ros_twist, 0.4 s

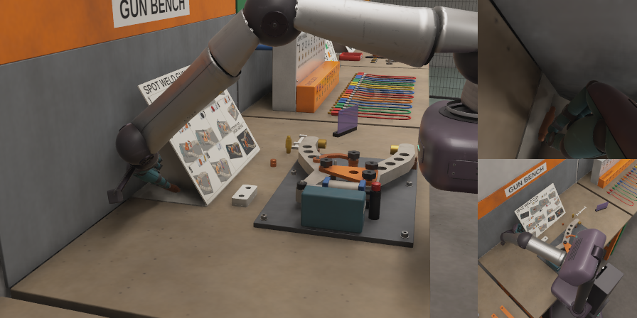R 697 -67 44, -30 -68 -67, 91 -41 0, 0, tips 15 39 125, 17 50 125, 7 43 74, -10 40 66, -21 39 59. Base. Camera 160 962 487, 31 -90 -32, -95 -32 -1

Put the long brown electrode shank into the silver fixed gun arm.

twist: {linear: {x: 0.018, y: -0.082, z: -0.009}, angular: {x: 0.00, y: 0.00, z: 0.00}}
gripper: {position: 0.000}
thumb: {thumb_x: -0.001, thumb_y: 0.004, thumb_z: 0.001}
index: {index_x: -0.001, index_y: 0.001, index_z: 0.002}
middle: {middle_x: 0.000, middle_y: 0.000, middle_z: -0.004}
ring: {ring_x: 0.002, ring_y: 0.000, ring_z: -0.005}
little: {little_x: 0.000, little_y: 0.000, little_z: -0.003}
cmd_vel: {linear: {x: 0.000, y: 0.000}, angular: {z: 0.000}}
